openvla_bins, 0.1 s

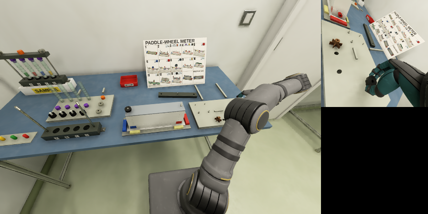R 440 -15 641, 0 68 73, -62 -57 54, 22, tips 12 21 104, 20 55 106, 5 57 105. Base. Head -7 47. Camera 529, 0 -68 -73

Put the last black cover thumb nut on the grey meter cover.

111 125 120 128 135 135 24 128 128 128 128 128 128 128 128 128 128 128 128 128 128
